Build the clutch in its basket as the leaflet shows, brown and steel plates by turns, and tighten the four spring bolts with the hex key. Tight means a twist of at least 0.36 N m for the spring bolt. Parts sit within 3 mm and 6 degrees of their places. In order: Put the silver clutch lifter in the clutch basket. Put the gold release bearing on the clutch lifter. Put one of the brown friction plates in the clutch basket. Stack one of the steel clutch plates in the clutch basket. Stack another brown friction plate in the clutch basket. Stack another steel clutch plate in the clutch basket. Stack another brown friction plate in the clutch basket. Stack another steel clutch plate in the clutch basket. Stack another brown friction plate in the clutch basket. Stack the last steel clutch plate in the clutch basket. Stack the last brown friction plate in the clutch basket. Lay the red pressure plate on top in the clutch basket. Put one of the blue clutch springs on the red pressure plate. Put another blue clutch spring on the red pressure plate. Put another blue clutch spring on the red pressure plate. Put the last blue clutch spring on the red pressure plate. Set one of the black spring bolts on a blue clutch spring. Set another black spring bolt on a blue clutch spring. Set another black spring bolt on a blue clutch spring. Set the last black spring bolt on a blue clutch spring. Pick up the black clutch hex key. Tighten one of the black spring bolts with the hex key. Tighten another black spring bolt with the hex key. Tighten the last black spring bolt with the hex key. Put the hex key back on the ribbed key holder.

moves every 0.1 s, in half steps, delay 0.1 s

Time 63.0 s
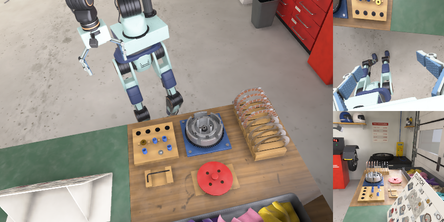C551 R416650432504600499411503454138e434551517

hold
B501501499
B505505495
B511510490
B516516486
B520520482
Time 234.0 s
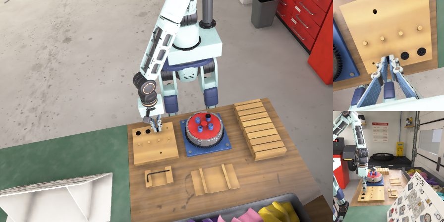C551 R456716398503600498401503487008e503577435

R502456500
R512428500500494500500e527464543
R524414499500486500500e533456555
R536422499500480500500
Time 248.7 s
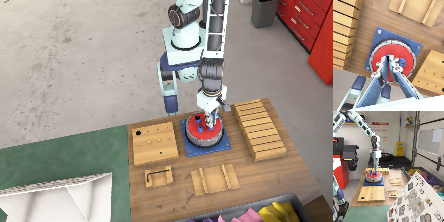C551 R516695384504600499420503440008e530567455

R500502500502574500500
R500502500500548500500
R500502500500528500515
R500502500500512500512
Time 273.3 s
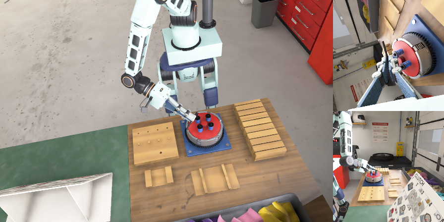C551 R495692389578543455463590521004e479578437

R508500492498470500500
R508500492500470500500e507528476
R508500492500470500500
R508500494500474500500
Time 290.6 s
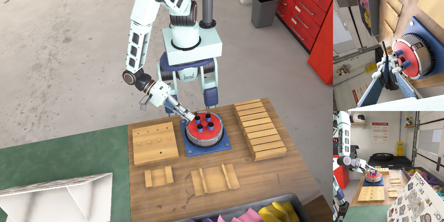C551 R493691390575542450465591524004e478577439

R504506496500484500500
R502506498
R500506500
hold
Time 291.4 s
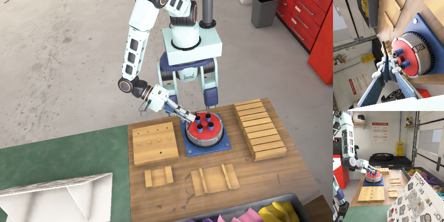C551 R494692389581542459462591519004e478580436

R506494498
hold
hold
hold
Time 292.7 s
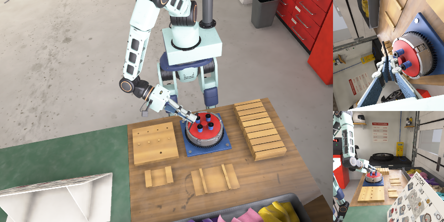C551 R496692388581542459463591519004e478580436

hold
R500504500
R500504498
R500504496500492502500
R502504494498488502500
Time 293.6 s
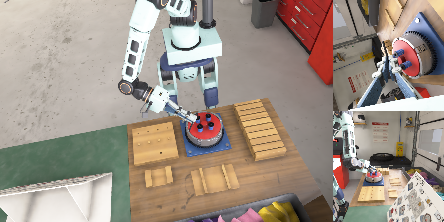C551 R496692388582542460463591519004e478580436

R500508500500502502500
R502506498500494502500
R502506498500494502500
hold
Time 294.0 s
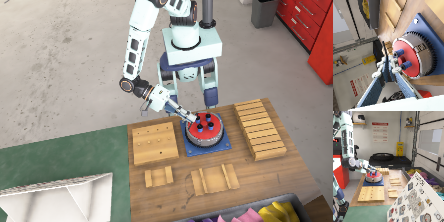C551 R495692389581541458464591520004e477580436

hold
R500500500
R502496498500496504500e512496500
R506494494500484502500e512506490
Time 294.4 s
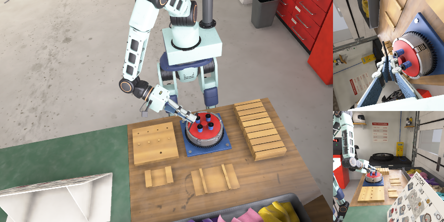C551 R495692388581542459463591519004e477580436

R510496492500472500500
R508500494500472500500
R506502496500478500500
R504504498
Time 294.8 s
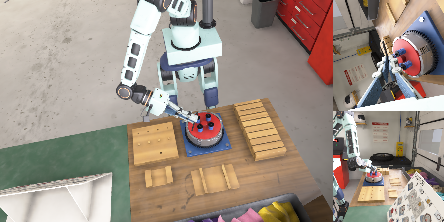C551 R497691387586543473459590513004e479582433

R502504500
R500506500
R500506500
hold
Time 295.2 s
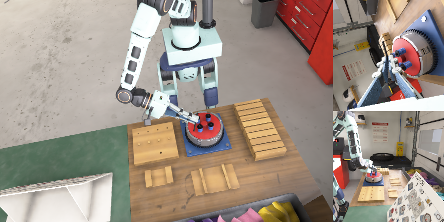C551 R498692387588542477459591511004e479584432

R500506500
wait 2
R500506500498496502500
R500504498498492502500
R500504498500492502500
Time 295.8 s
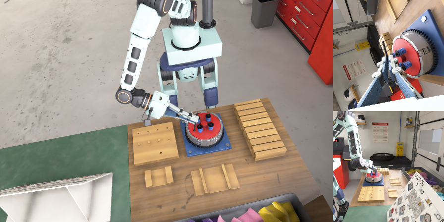C551 R498692387588542478460591511004e479585432

R500506498
R498506500498508502500
R498506502498516502500
R498506502
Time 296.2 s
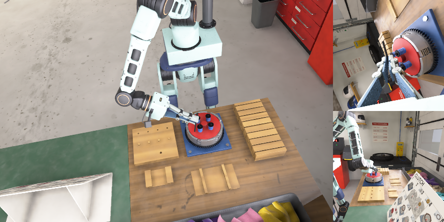C551 R498692386588542479460591511004e479585431

hold
R502506500500496502500
R502506500
R500506500498496502500
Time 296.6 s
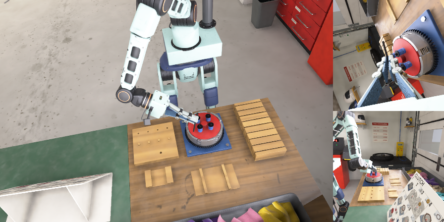C551 R498692387588542476460591512004e478584432

R500506500
R500506500500500502500
hold
hold
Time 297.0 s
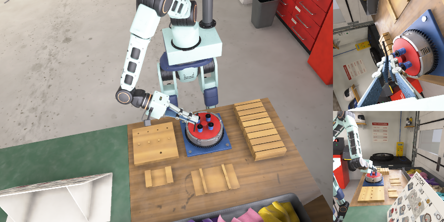C551 R498692387588542477460591511004e478585432

R500500500
R498496500498502502500
R494494504498514502500
R492496508500528500500
R490498510500534500500
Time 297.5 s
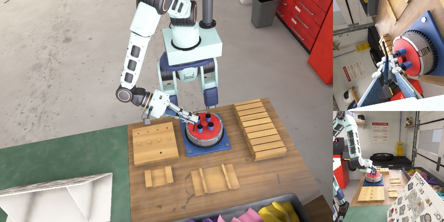C551 R497691387586542473460591512004e479582433

R490500508500536500500
R490500508502536500500e506478520
R492502510502532500500
R496504506500518500500
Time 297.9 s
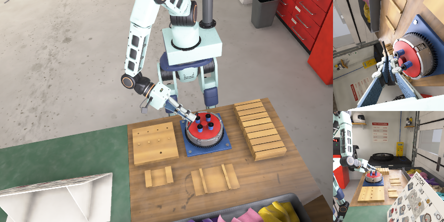C551 R494691389576542451465591523004e479577438

R498504502
R500508500
R500508498500500500500
R502506498
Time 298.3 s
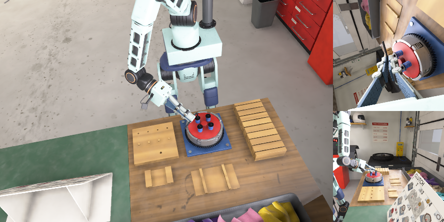C551 R494692390572542445467591526004e478576439

hold
R502504498
hold
hold
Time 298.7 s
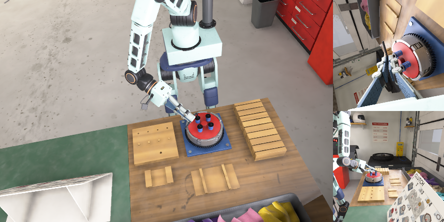C551 R494692390572542445467591526004e478577439

R502504498500494500500
R502504496500492500500
R500504500500502502500
R498502504500514502500
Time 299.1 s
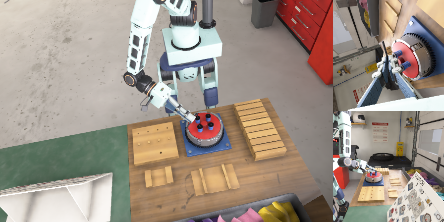C551 R494693390574542447466591525004e478578438

R500502502500508502500
R502502498500496500500
hold
hold
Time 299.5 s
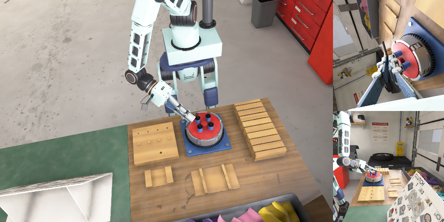C551 R494693390572542445467591526004e478577439

hold
R500500500500500502514
R500500500500500500507
R502500500498500500500
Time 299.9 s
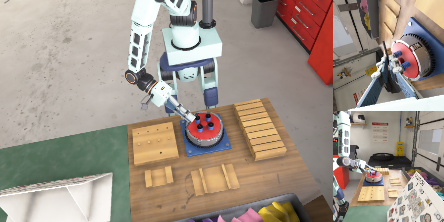C551 R494693390571543445466590526011e478576439

hold
R494496504502500502500
R486486510504500504500
R484478512508500512500
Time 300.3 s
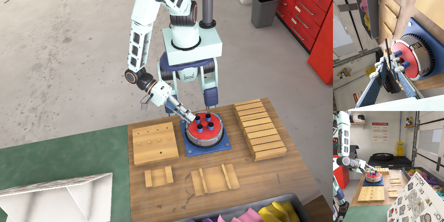C551 R493692391571543445466590527013e478576439

R492474506517500524500
R502474500525498533500
R508474496527498537500
R510482488529500539487
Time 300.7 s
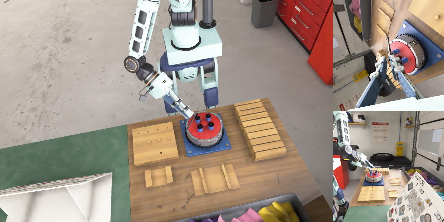C551 R491686393561563453450578538013e488565450

R518492480529500541500
R523502477529500541500
R525504475529500541500
R525504475527502539500
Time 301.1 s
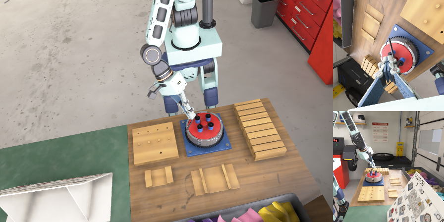C551 R494684389538587470430549552000e501557462

R525504477527502539500
R518512480525502535500e579528472
R510526488521500531500
R504536494515500522500
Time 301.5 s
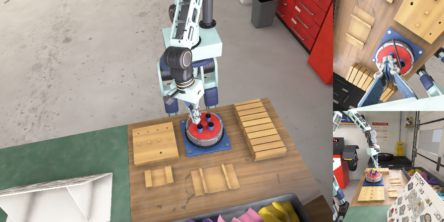C551 R498685385513598487421518559000e516561459

R500536500510502516500
R500528502508500510500
R500520502506500506500
R500512500
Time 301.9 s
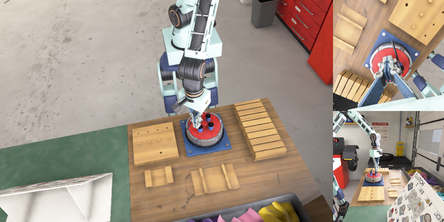C551 R498691385502600496420504560000e526567452

hold
hold
R486500508500488500500
R470500519500478500500
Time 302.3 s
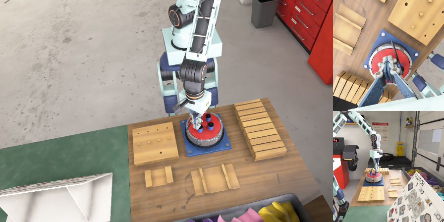C551 R498692385501600496419503559000e527568451

R455500539500476500500
R449500561500476500500
R472500581500474500500
R508500594500474502500
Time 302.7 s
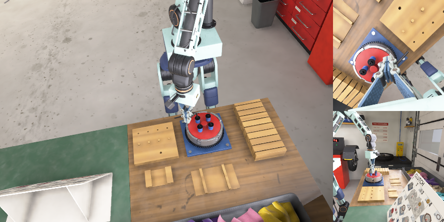C551 R488692394502600496410503543000e520564455

R552498581500476502500
R583498552502476500500
R594500502502476500500
R589502460502474500500
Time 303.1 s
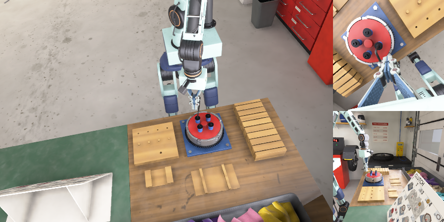C551 R501692408502600496403503525000e518557468

R558500423502474500500e541532455
R516500402502476500500
R464502411500476498500
R424502436498474498500
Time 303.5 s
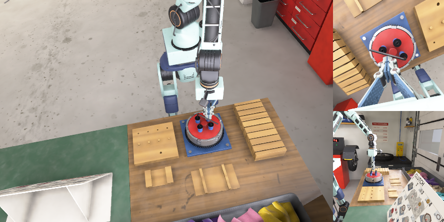C551 R511692390502600498400502506000e526562460

R402500484498474498500
R405500530498476500500
R434500568498476500500
R470500593500476500500
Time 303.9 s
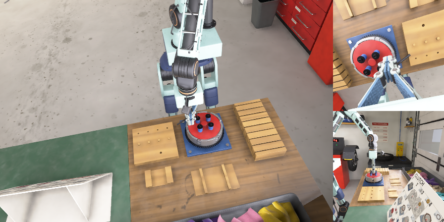C551 R492692389503600498401503487000e516563454

R522498593500476502500
R564500576500474502500
R593500534502474502500
R598500488502476500500
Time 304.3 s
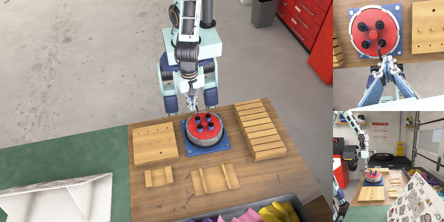C551 R500692406503600497405502468000e512556467

R575500442502476500500e541522467
R542500411502474500500e535534443
R494500402500474498500e510536434
R450500413500476498500
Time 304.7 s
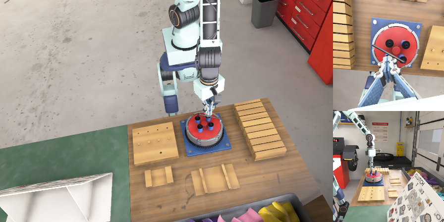C551 R514692392503600499413502450000e520560462

R413500454498476498500
R400500496498474498500
R413500546498474500500
R444498581498476500500
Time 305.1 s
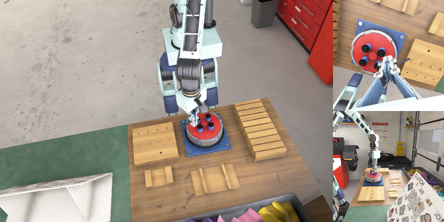C551 R496692385504600500424503435000e513563453

R492498600498476502500
R536498593500476502500
R579500562502474502500
R598500518502476500500
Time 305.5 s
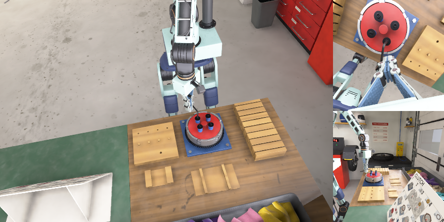C551 R498692404504600499437502422000e508556466

R593500468502476500500
R568500428502476500500
R524500405502474500500
R476500403500474498500e504534436
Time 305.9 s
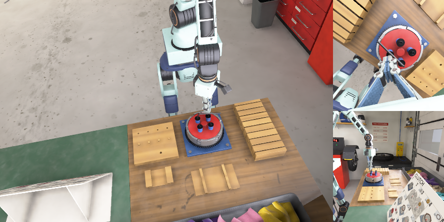C551 R517692395503600501453502412000e514558464

R434500424498474498500e481526448
R409502458498476498500
R402500504498476500500
R411500544498476500500
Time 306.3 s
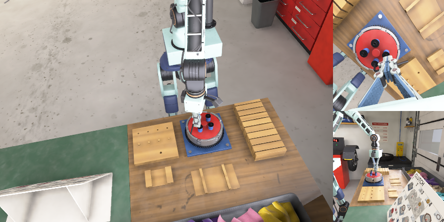C551 R502692382504600502471503404000e511563453

R438500579498476500500
R470500599500476500500
R516500598500476502500
R552502587502474502500
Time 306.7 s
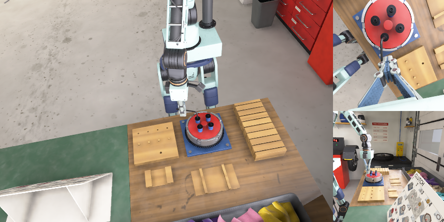C551 R493692400504600501490502401000e502557462

R583500560502474502500
R599500522502476500500
R602500484502474500500
R593500452502474500500
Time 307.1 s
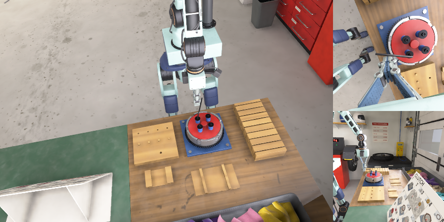C551 R511692411502600502509502400000e505554471

R570500420502474498500
R538500399500476498500e524534435
R497500394500476498500
R462500397498474498500
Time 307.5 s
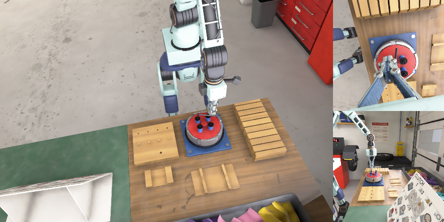C551 R524692394501600504528504404000e512559461

R426500422496476498500
R401500448496476498500
R402498482496476500500
R406498506496474502500
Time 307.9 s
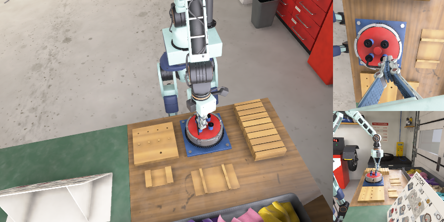C551 R509692382502600505546503411000e506564450

R427498526498474502500
R451498531498476500500
R472494517500486502500
R486488502
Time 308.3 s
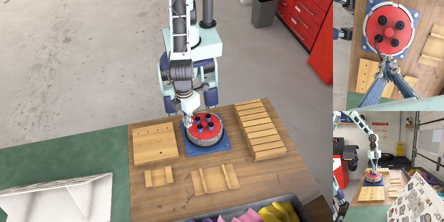C551 R498692387502600503561501421000e498562453

R492476498
R496468502502502500526
R508476512508500490500
R522490521516500480500
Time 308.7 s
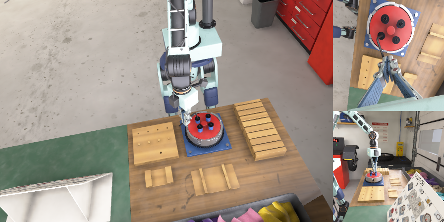C551 R497687387502600505561503421005e498561455

R525498527512500484500
R525498529
R521498525
R512500512
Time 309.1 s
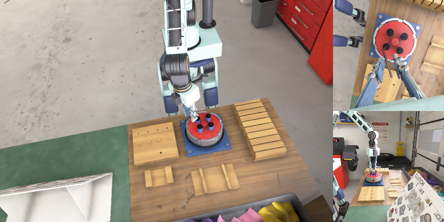C551 R503685393510599511562502421026e496560456

R504502504
hold
hold
R502510500
R502518500502502500500
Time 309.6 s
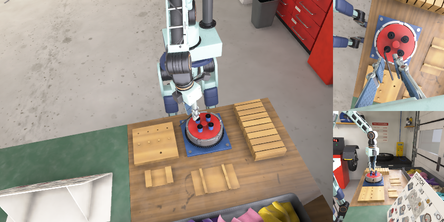C551 R504686394510599511562503421026e497560457

R502524500
R500524498
R500518500
R500510500498500500474
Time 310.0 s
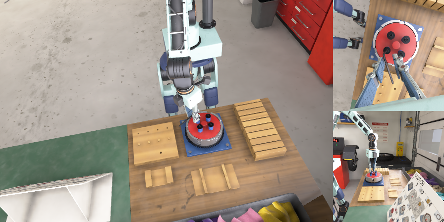C551 R504690393510599512561503421026e497562454

hold
hold
hold
hold
